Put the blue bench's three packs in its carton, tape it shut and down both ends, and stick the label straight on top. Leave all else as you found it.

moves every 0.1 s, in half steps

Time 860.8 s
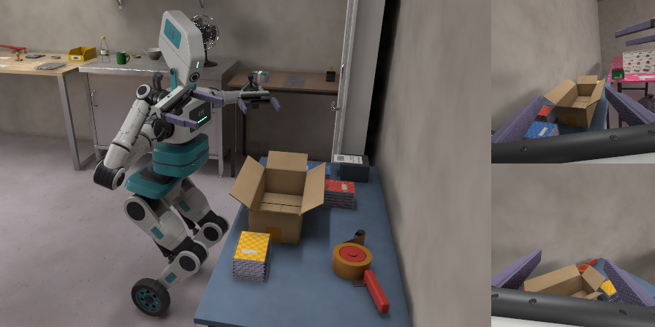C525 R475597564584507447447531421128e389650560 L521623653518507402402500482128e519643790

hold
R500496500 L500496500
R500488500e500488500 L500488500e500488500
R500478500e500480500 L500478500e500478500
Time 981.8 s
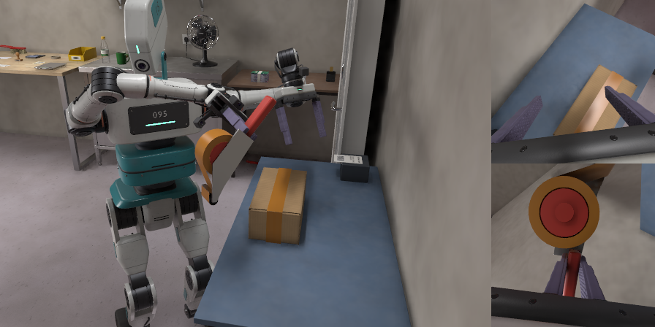C525 R505588487538512408563569535022e410566526 L553619558523588460414500449128e552604644

B556500500
L499498503 B549500500
B541500500
B530500501
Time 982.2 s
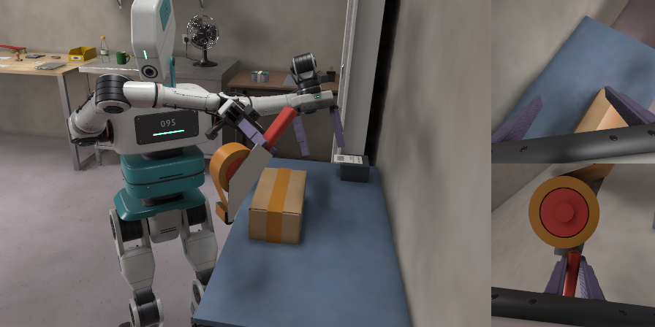C525 R515588467538512408563569535022e419566505 L563619538523589460414500449128e562604624

B518500500
B507500501
B500500508
B499500521
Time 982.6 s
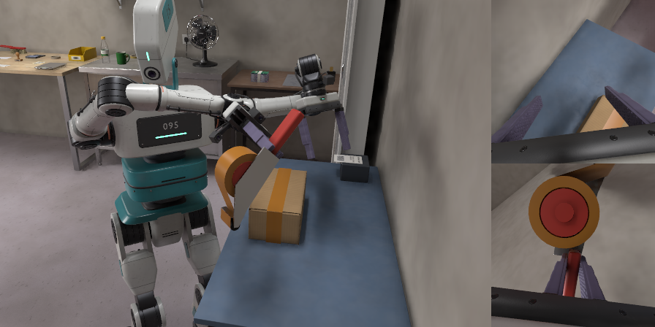C525 R518588464539512409562569536022e422566501 L565619535524589460414500449128e563604621

R502498504 L502500504 B500500536
B501500548
R502498504 B501500558
L499500503500498500500 B500500566
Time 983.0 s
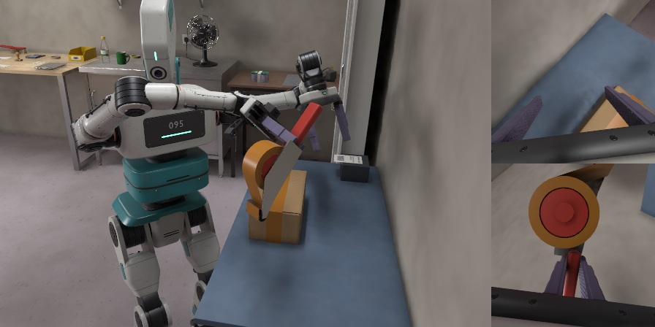C525 R535588478551512415557569544022e434566501 L572619554529588464422500437128e557604639

B500500571
R501498502 L499500503 B500500572
B500500571
B500500567
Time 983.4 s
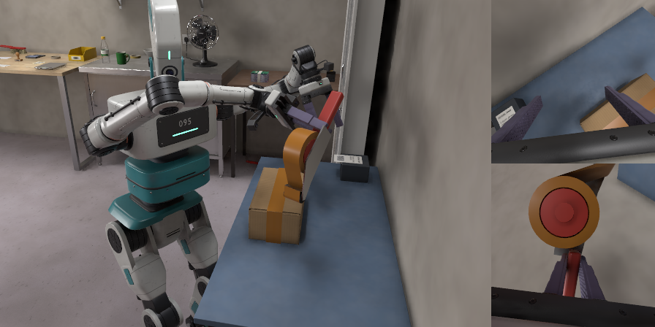C525 R557588504569512428546569555022e453566505 L575619587537588471438500421128e543604667

B500500560
B500500551
R497498499 B500500539
L499498498 B500500526
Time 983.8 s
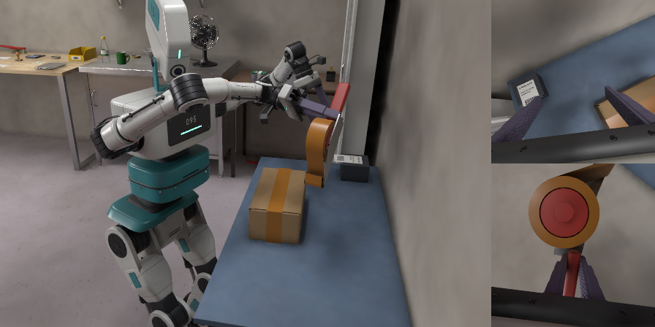C525 R568588526579512440536570562022e466566510 L574619611541588477452500412128e529604684

R498496496 B500500512
R497498495 L500500496 B504500509
R498498496 L501500497 B510500519
R503500501 B518500536
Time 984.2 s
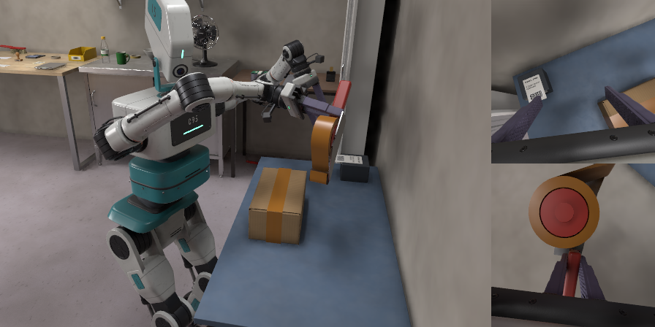C525 R572588530582512444533569564022e471566510 L574618616542588479456500410128e527604687

L502502504 B525501550
B530502560
R501498502 L499500503 B532502566
B532502568
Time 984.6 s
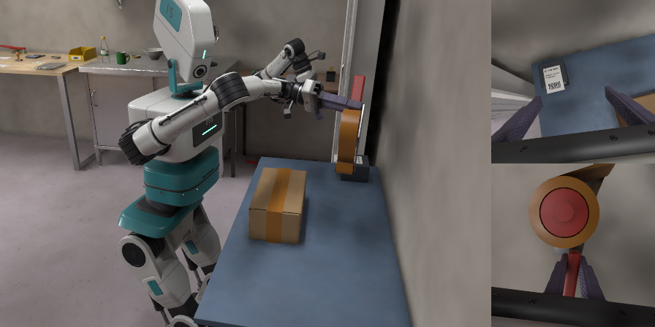C525 R591588551590512459522569569022e495566514 L578619635545588487472500404128e518604697

R499498503498500501500 B531502564
B527502556
B522501545
R496496497 L499500498 B515500530
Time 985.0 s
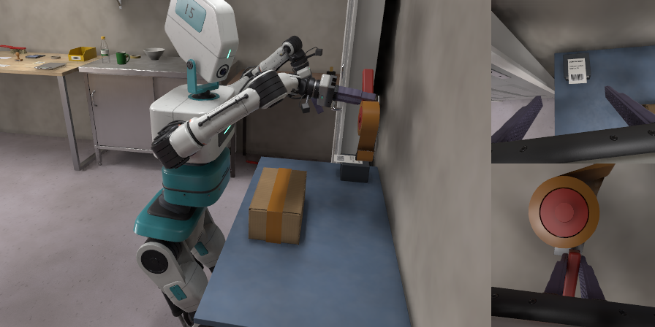C525 R606588574596512475509569571022e518566521 L578619655546589495489500401128e509604705

B506500514
R497496495 L500498496
hold
hold
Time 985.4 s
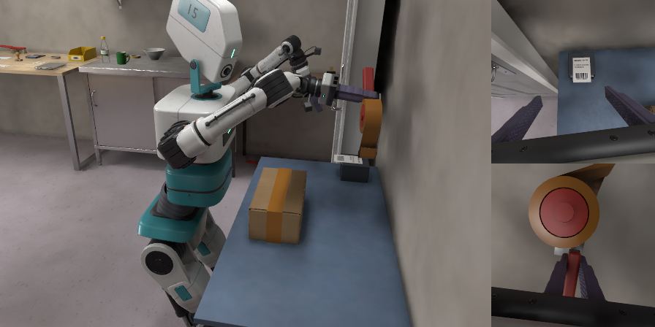C525 R607588577597512478508569572022e520566522 L578619657546588496492500400128e508604706

L500500500500502500500
hold
hold
hold
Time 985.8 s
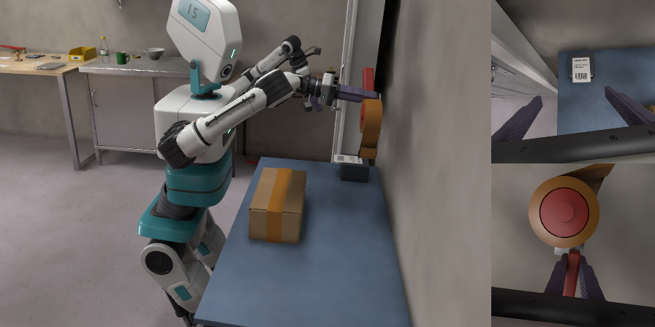C525 R607588577597512478508569572022e520566522 L578619657546588496491500400128e507604706

R496500482504506503500
R491502462510512506500
R488502443516518510500
R485504432521522512500
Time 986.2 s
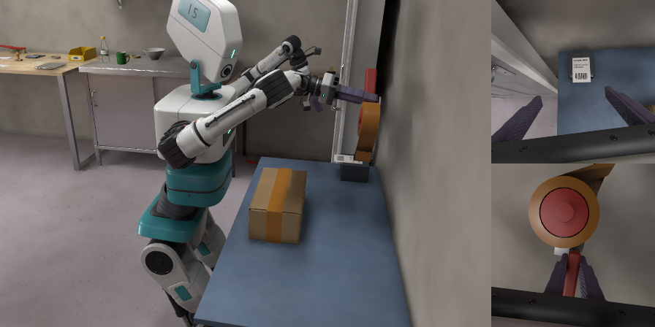C525 R606589570594519471511564576022e520566518 L578619657546588496491500400128e507604706

R483506428522522514500
R483506428522522514500
R483504428522524514500
R483506428521524512500
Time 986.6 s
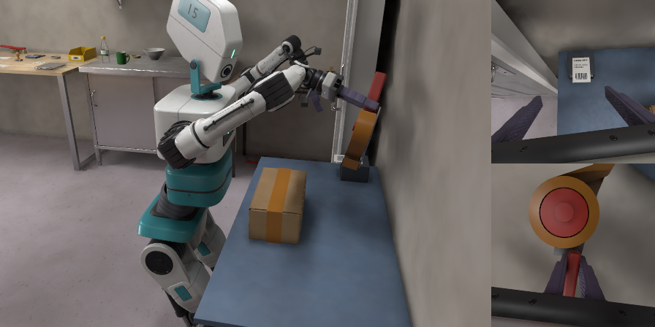C525 R602590554585535461519550585022e520565510 L578619657546588496491500400128e507604706

R484510430521524512500
R485514432522524514500e502512463
R484518434522524514500e499510465
R487526435521524512500e488496466
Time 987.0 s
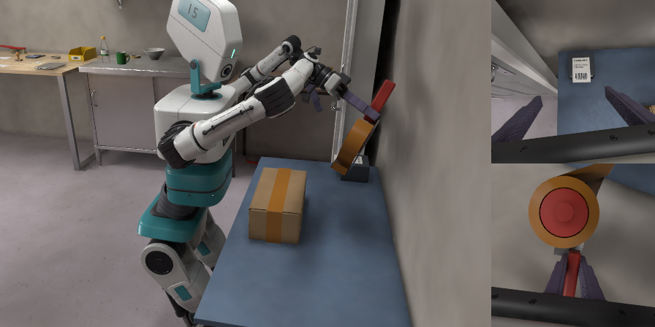C525 R599594539573551454530537588022e519567502 L578619657546588496491500400128e507604706

R487530435523524511500e488496466
R486532438524524513500e490500465
R486536438522526514500e489500468
R487536440521526512500e491506467
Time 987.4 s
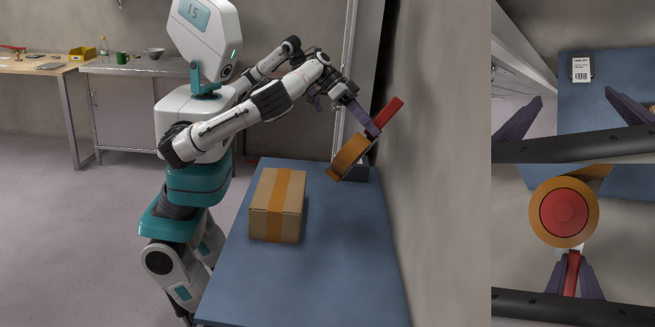C525 R596601525559565452544524587022e517567494 L578618657546588496491500400128e507604706

R488534442523524511500e495516462
R486536443524524513500e497520461
R484536443522524514500e495522462
R482536449522524514500e495522467
